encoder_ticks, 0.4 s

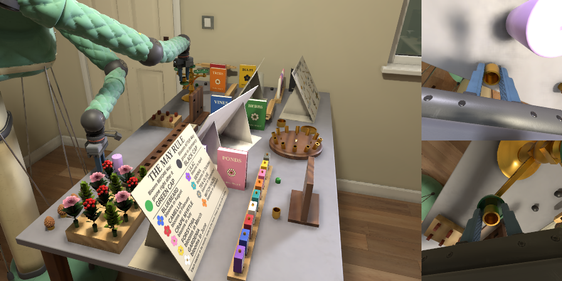R joints 58 -12 -72 49 -129 86 134, 818 312 171, 0 0 -100, 97 24 0, 35. L joints 41 2 -110 104 37 -87 -93, 255 -237 23, 0 0 -100, -44 -90 0, 27. Torso joints 938. Base. Camera 208 -1458 750, 36 81 -47, 92 -40 0
2708,1910,1223,2611,576,3026,3571,35,2517,2075,798,3235,2471,1061,989,27,938,0,0,2048

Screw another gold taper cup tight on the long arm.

2746,1920,1144,2611,659,2996,2974,35,2517,2075,798,3236,2471,1061,990,17,938,0,0,2048
